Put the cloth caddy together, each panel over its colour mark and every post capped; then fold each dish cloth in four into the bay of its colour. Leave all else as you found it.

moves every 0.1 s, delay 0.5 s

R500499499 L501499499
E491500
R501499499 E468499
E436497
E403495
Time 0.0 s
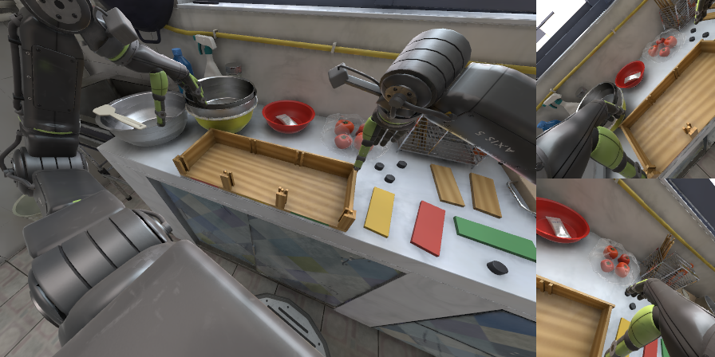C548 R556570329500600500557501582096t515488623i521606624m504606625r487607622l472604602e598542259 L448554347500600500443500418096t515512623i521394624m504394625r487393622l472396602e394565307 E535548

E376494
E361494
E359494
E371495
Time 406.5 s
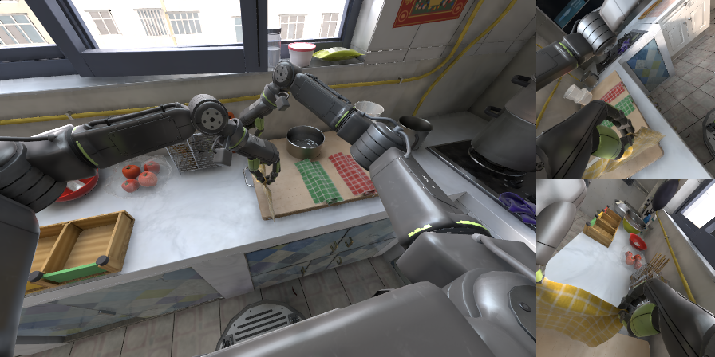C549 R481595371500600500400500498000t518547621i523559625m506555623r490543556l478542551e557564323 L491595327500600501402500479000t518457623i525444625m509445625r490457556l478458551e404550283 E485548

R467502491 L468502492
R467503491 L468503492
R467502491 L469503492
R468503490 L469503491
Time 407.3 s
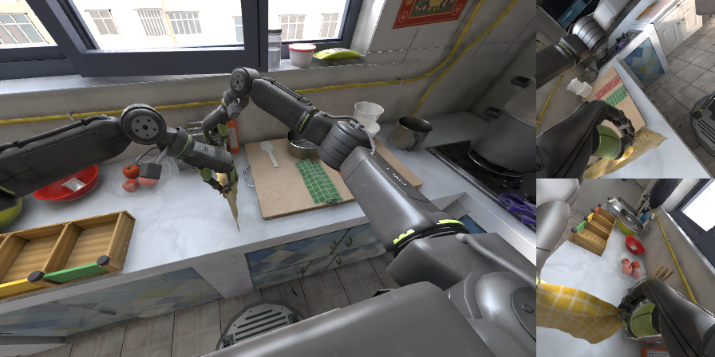C548 R455597364500600499400501502000t518547621i523559625m506555623r490543556l478542551e536563322 L465596320500600501402500479000t518457623i525444625m509445625r490457556l478458551e385554266 E485548

R484504496e481494491 L484506494
R490506497e486497493 L491507496
R498507499 L498508498
R505506500 L504508500
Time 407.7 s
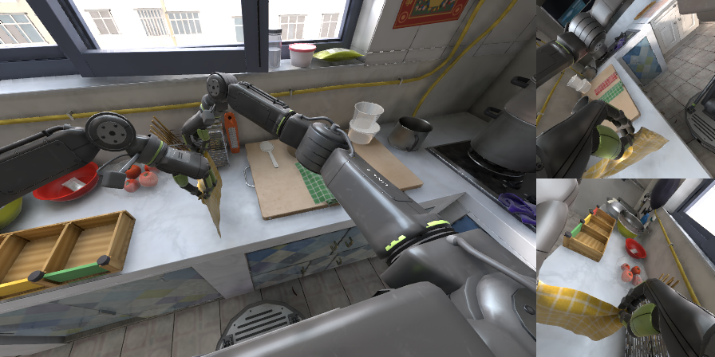C548 R441599360501600499400501502000t518547621i523559625m506555623r490543556l478542551e523561318 L452598317500600501402501479000t518457623i525444625m509445625r490457556l478458551e378555257 E485548

R510507501e510501503 L509507501
R513507501e514499505 L513507502
R515506501 L514507503
R515507501 L515507502
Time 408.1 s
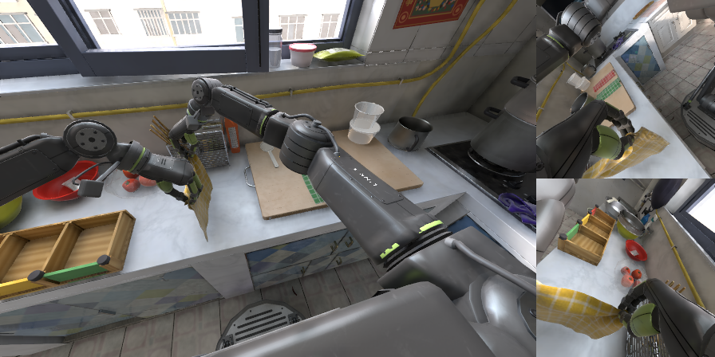C548 R434601359501600500400501502000t518547621i523559625m506555623r490543556l478542551e518559316 L445601315500600501402500479000t518457623i525444625m509445625r490457556l478458551e376556253 E485548

R515508502 L514508503
R515508502 L513509503
R514510502 L513510502
R513511502 L513510502
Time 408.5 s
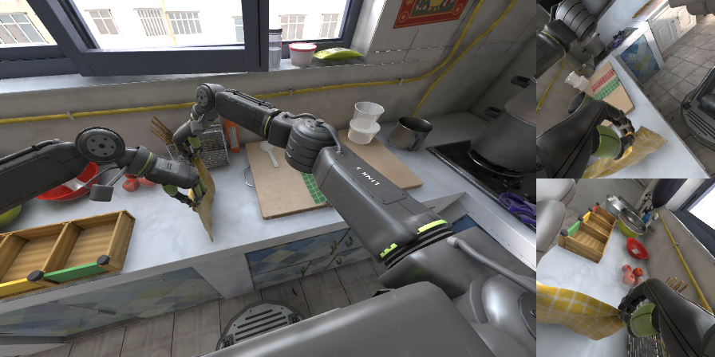C548 R438605360500600500400500502000t518547621i523559625m506555623r490543556l478542551e524559319 L449604316500600500402500479000t518457623i525444625m509445625r490457556l478458551e378558256 E485548

R513511502 L514511502
R514511502 L514511502
R514512502 L514511502
R513512501 L513512503
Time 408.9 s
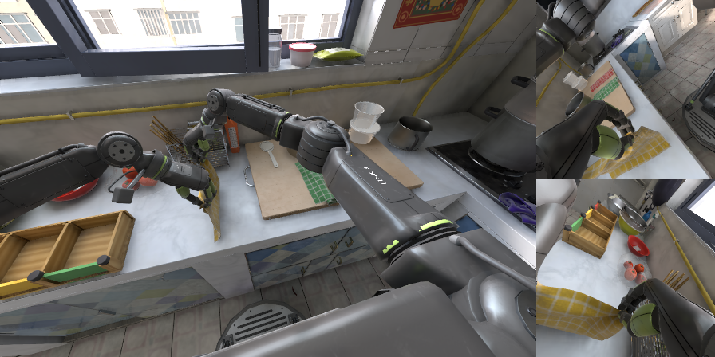C548 R443609361500600500400500502000t518547621i523559625m506555623r490543556l478542551e530562320 L454608317500600500402500479000t518457623i525444625m509445625r490457556l478458551e380560260 E485548

R513512501 L513513503e509505510
R513512501 L513512503e509503510
R514512502 L513512502
R514512502 L513513501
